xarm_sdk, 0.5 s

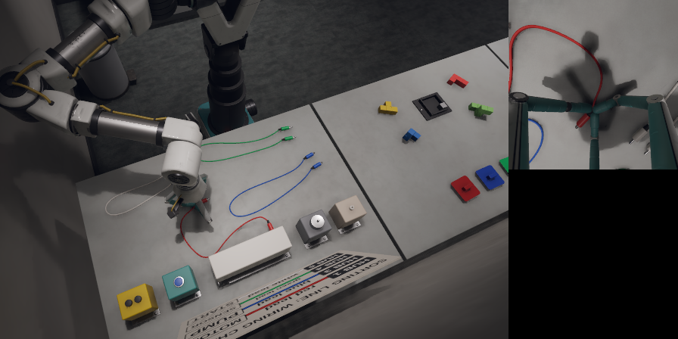R 477 -316 -23, 0 0 -100, -99 -17 0, 1, tips 0 -9 165, 5 3 165, -4 5 164. Base. Camera 815 -343 910, -36 23 -90, 45 89 5
arm.set_servo_cartesian([477.2, -315.7, -23.0, -180.0, -0.1, -80.4])
arm.set_gripper_position(6)
arm.move_thumb(0.0, -8.6, 164.9)
arm.move_index(4.9, 3.2, 165.0)
arm.move_middle(-4.1, 5.1, 164.2)
base.move(0.0, 0.0, 0.0)

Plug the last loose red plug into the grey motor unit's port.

arm.set_servo_cartesian([480.7, -305.8, -0.2, -179.6, 0.1, -82.9])
arm.set_gripper_position(0)
arm.move_thumb(0.0, -1.1, 161.3)
arm.move_index(-3.0, -1.8, 160.3)
arm.move_middle(0.7, -0.4, 160.9)
base.move(0.1, 0.2, 0.0)
